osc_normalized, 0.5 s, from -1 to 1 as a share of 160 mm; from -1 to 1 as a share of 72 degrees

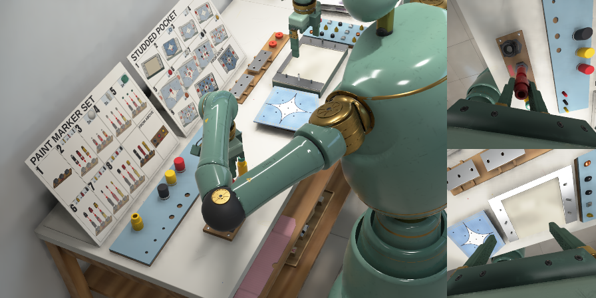R 466 -242 143, 0 0 -100, 0 -100 0, 110. L 365 312 141, 0 0 -100, 93 -37 0, 28. Base. Camera -441 1212 1379, 48 -54 -69, -81 -58 -11

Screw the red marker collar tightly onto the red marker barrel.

[0.000, 0.000, 0.000, 0.000, 0.000, 0.000, -1.00, -0.004, -0.004, -0.069, 0.000, 0.000, 0.000, 0.57, 0.000, 0.000, 0.000]
